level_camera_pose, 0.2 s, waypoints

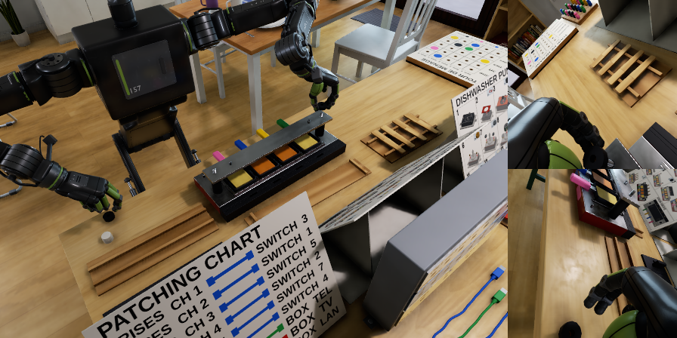R -430 710 581, 0 100 0, 99 0 11, 44, tips 15 17 124, 24 76 125, 6 77 125, -10 40 66, -21 39 59. L 173 620 866, 0 100 0, -91 0 -41, 21, tips 15 -27 124, 23 -62 125, 7 -65 125, -10 -43 56, -22 -42 51. Base. Camera 767, -3 71 70, 100 5 0
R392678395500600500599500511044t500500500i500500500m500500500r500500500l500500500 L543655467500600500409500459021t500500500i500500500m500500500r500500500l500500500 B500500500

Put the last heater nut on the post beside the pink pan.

R392679395500600500599500511044m500501500 L543656466500600500409500459006t500489497i499504499m500506498
